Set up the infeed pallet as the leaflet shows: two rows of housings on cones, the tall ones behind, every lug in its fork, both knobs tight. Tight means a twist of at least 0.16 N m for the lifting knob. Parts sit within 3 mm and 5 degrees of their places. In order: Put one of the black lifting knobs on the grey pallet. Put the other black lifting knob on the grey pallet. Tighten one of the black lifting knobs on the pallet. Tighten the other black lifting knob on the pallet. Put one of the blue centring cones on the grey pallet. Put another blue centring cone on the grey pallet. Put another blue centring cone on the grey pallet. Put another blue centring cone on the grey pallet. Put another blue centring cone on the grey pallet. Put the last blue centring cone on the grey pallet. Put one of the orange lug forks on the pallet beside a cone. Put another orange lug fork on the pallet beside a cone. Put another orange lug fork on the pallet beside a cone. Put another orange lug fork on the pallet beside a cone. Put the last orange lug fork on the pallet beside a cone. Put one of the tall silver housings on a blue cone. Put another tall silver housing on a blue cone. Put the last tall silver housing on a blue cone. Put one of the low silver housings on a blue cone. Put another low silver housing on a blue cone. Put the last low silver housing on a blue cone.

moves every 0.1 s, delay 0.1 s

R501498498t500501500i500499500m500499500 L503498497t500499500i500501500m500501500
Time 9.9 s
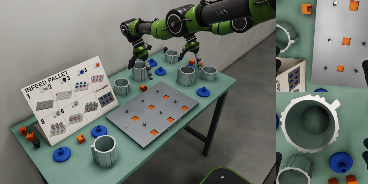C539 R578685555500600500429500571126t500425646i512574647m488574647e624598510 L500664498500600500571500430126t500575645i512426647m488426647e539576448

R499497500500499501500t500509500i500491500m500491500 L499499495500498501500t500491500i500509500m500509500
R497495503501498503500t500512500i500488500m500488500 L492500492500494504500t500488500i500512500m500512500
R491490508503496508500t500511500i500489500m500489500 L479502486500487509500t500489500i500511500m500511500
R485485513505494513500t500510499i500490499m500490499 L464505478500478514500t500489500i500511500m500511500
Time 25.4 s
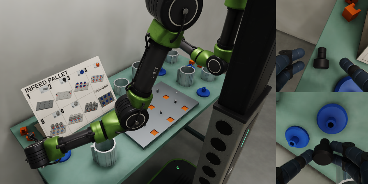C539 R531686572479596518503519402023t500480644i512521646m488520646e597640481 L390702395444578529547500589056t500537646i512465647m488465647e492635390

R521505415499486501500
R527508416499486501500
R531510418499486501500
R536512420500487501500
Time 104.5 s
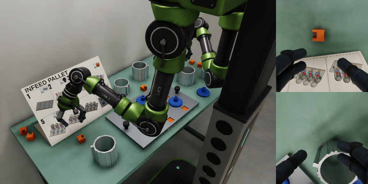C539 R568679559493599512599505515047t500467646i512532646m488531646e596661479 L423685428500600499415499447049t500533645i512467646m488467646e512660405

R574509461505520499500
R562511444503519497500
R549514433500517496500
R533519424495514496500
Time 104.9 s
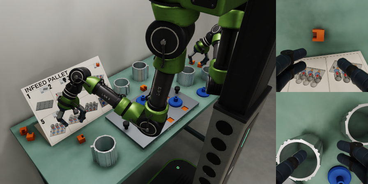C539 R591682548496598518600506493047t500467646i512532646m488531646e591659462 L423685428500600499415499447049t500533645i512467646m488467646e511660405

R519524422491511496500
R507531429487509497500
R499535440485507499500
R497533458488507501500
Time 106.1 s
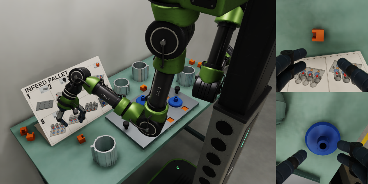C539 R596698516500600500596500474047t500467646i512532646m488531646e570646437 L422685427500600499415499447049t500533645i512467646m488467646e511660405

R502516501
R502519500
R501519500
R501515500
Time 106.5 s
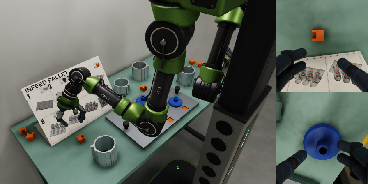C539 R596703517500600500596500474047t500467646i512532646m488531646e570646438 L422685427500600499415499447049t500533645i512467646m488467646e511660405

R501510500
R501505500
hold
hold
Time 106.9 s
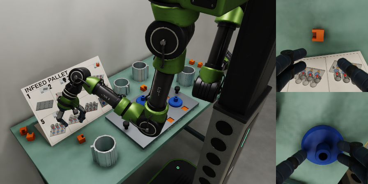C539 R596706517500600500596500474047t500467646i512532646m488531646e570646438 L422685427500600499415499447049t500533645i512467646m488467646e511660405

hold
Rt500509500i500492500m500492500
R501501500t500512500i500488500m500489500
Rt500512500i500489500m500489500
Rt500512500i500489500m500489500
Rt500511500i500489500m500489500
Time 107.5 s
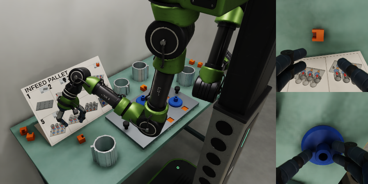C539 R596707517500600500596500474028t500477646i512522646m488522646e570646438 L422685427500600499415499447049t500533645i512467646m488467646e511660405

R501499499t500504498i500497499m500497499
R501495499t500508496i500495498m500495498
R501489500t500513493i500491496m500491496
R501474503t500514494i500489496m500490496
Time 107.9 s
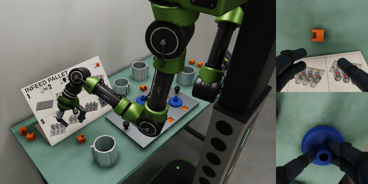C539 R596706516500600500596500474015t500484645i512517646m488516646e570646438 L422685427500600499415499447049t500533645i512467646m488467646e511660405

R503459507501501500500i500488496m500489496
R506444520505503500500
R509436533510505500500
R510437549513505501500
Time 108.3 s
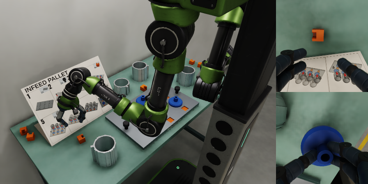C539 R597696519500600501596500473012t500486644i512516646m488516646e571647439 L422685427500600499415499447049t500533645i512467646m488467646e511660405

R509442561514505503500
R503451571513502505500
R496458576510499507500
R485464579506495506500
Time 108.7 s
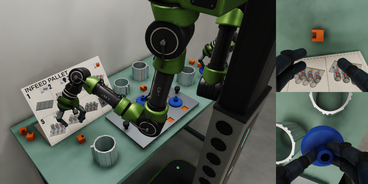C539 R599677537499599515595506468012t500486644i512516646m488516646e580655451 L422685427500600499415499447049t500533645i512467646m488467646e511660405

R474468578503492505500
R460473574500490504500
R448476568498488502500
R436480558496486501500
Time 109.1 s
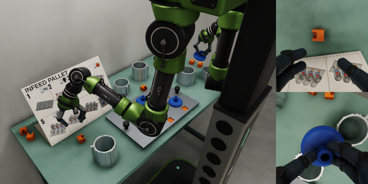C539 R592667561492598519596512475012t500486644i512516646m488516646e594661476 L423685428500600499415499447049t500533645i512467646m488467646e511660405

R427483548495485499500
R419486535495485498500t500511496i500488495m500489496
R414488523495484497500
R411491509495484497500
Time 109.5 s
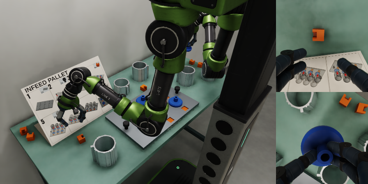C539 R571661579491599512599511489012t500486644i512516646m488515646e596659500 L423685428500600499415499447049t500533645i512467646m488467646e511660405

R415493498495485496500
R438496493497489497500
R464498493
R486499496500497500500
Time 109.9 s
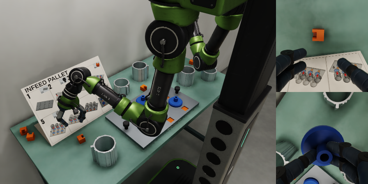C539 R545659581494600505600506505012t500486644i512516646m488515646e587656512 L422685428500600499415499447049t500533645i512467646m488467646e512660405

hold
hold
R501500499
hold
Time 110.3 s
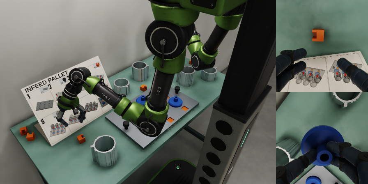C539 R541659580494600505600506507012t500486644i512516646m488515646e585655513 L423685427500600499415499447049t500533645i512467646m488467646e512660405

hold
R475499488499495499500
R450498477498490497500
R431498463497486496500
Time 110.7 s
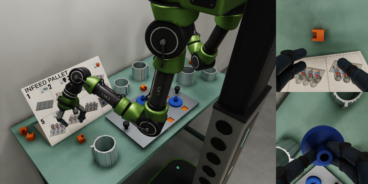C539 R540659579494600505599506508012t500486644i512516646m488515646e585655512 L423685428500600499415499447049t500533645i512467646m488467646e512660405

R426498454497484496500
R430499444498484496500
R436500436498484497500
R444501429499485498500
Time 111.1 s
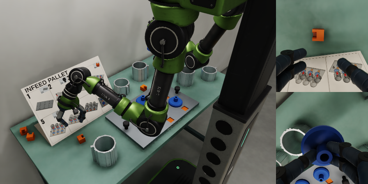C539 R518659567498600501597501524012t500486644i512516646m488515646e575654512 L422685428500600499415499447049t500533645i512467646m488467646e512660405

R452503424499485500500
R462504419500485501500
R470506415499485501500
R480508412499485501500
